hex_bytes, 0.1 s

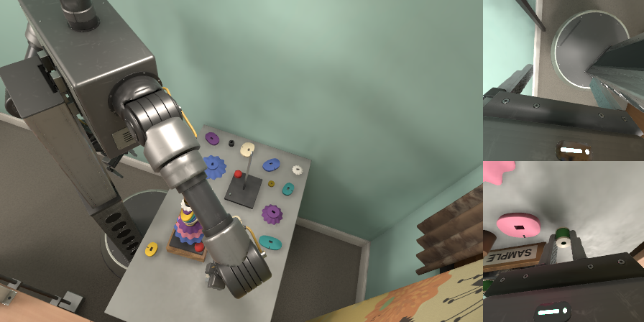R -3 1193 250, -34 94 6, -18 -1 -98, 25. L -417 1296 762, 37 93 1, -40 16 -90, 110. Base. Camera 1967, 8 84 53, 100 -9 0

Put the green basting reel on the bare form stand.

7A876871282D80085AD1E800800800800800800000800800800
